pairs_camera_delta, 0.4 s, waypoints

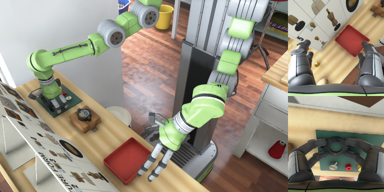R -399 52 1076, -2 73 68, -79 -43 44, 43, tips 18 -30 131, 18 29 131, -18 29 131, -18 -29 131. L 10 174 715, -59 64 49, 5 -58 81, 126, tips 18 74 147, 18 -74 147, -18 -74 147, -18 74 147. Base. Camera 781, 1 -73 -68

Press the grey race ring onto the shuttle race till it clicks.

R: position x=+1 y=-2 z=-3 grip=-16 thumb thumb_x=+0 thumb_y=+7 thumb_z=-2 index index_x=+0 index_y=-10 index_z=-3 middle middle_x=+0 middle_y=-9 middle_z=-3 ring ring_x=+0 ring_y=+9 ring_z=-3 | L: position x=+0 y=+0 z=+0 rotation rx=+0.0 ry=-0.1 rz=+0.1 | base forward=+0 left=+0 turn_left=+0.0
